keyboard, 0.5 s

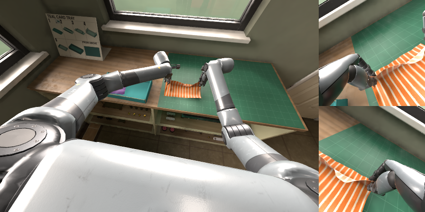R 289 575 512, -20 96 -20, 16 24 96, 0, tips 16 40 124, 24 51 125, 6 50 125, -13 48 121. L 70 574 540, 13 96 -25, -16 -23 -96, 0, tips 17 -39 124, 24 -52 125, 6 -49 125, -13 -48 121. Base. Head 10 60. Camera 1422, 0 87 50, 100 0 0

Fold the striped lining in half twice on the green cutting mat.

R> d2 f10 w5 k1 j1 L> a1 f9 w6 k1
